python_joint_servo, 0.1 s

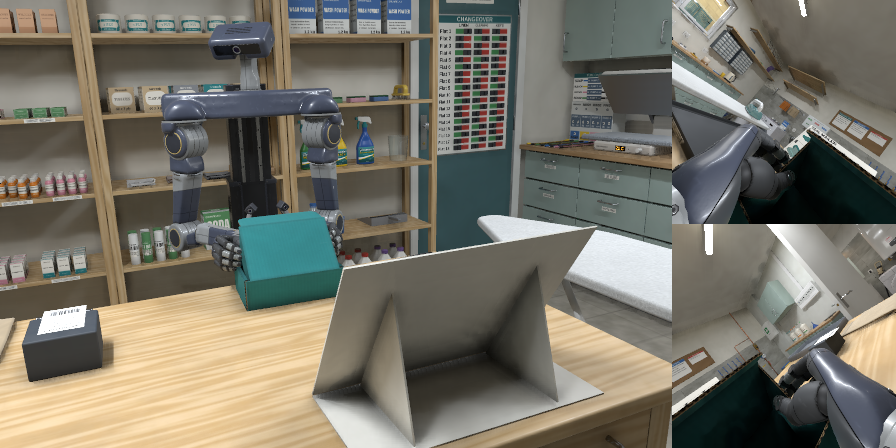R joints -44 -4 13 96 -100 -50 170, 533 -120 970, 96 29 -4, 29 -91 31, 0, tips 15 40 124, 20 57 126, 4 53 125, -13 48 121, -27 51 110. L joints -56 0 17 92 -100 -61 168, 525 89 970, 97 -23 -3, -22 -93 -31, 0, tips 16 -41 124, 21 -57 126, 4 -53 126, -12 -49 121, -27 -51 109. Torso joints 578. Base. Camera 1784 -248 1347, -93 27 -25, 29 96 -3
right.servo_j([-0.771, -0.077, 0.232, 1.670, -1.740, -0.866, 2.969])
right.gripper.move(0.000)
right.move_thumb(0.015, 0.040, 0.124)
right.move_index(0.020, 0.057, 0.126)
right.move_middle(0.004, 0.053, 0.125)
right.move_ring(-0.013, 0.048, 0.121)
right.move_little(-0.027, 0.051, 0.110)
left.servo_j([-0.974, 0.001, 0.300, 1.598, -1.743, -1.067, 2.933])
left.gripper.move(0.000)
left.move_thumb(0.016, -0.041, 0.124)
left.move_index(0.021, -0.057, 0.126)
left.move_middle(0.004, -0.053, 0.126)
left.move_ring(-0.012, -0.049, 0.121)
left.move_little(-0.027, -0.051, 0.109)
torso.move(0.578)
base.move(0.000, 0.000, 0.000)

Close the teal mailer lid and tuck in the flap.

right.servo_j([-0.770, -0.076, 0.232, 1.669, -1.730, -0.854, 2.959])
right.move_thumb(0.014, 0.053, 0.119)
right.move_index(0.020, 0.042, 0.121)
right.move_middle(0.004, 0.050, 0.124)
right.move_little(-0.027, 0.049, 0.109)
left.servo_j([-0.972, 0.000, 0.300, 1.604, -1.728, -1.052, 2.914])
left.move_thumb(0.015, -0.046, 0.122)
left.move_index(0.021, -0.052, 0.124)
left.move_middle(0.004, -0.051, 0.125)
left.move_little(-0.027, -0.050, 0.109)
